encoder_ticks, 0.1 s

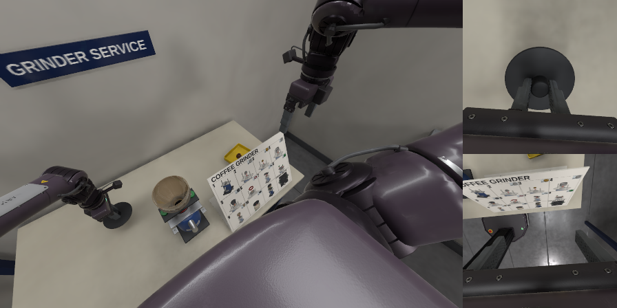R joints 29 140 -16 126 -77 47 111, 284 -427 464, 0 0 -100, 0 -100 0, 110. L joints 86 18 -125 56 -57 16 -136, 592 201 85, 0 1 -100, -100 -1 0, 26. Torso joints 805. Base. Camera 117 -49 751, 50 -39 -77, -62 -79 0
2373,3643,1867,3483,1169,2578,3316,110,3025,2258,627,2683,1401,2226,498,26,805,0,0,2048

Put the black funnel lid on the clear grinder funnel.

2374,3644,1866,3483,1169,2578,3315,110,3100,2301,661,2812,1341,2203,546,0,805,0,0,2048
